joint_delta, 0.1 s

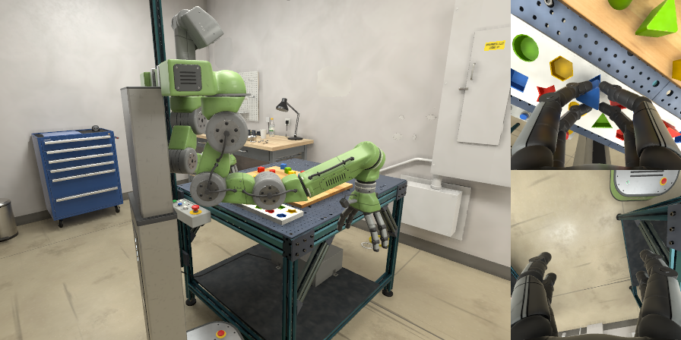R joints 24 -20 91 43 117 152 2, 451 -365 89, 0 0 -100, 0 100 0, 126, tips 18 -74 147, 18 74 147, -18 74 147, -18 -74 147. L joints 46 -32 91 54 57 -144 146, 348 471 67, 4 4 -100, 71 -71 0, 9, tips 18 12 146, 18 -13 145, -18 -13 145, -18 12 146. Torso joints 660. Base. Camera -224 -949 523, 45 86 -25, 89 -46 -1

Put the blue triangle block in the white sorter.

L501503476510485522481491t500497499i500504499m500504499r500496499 B500500500
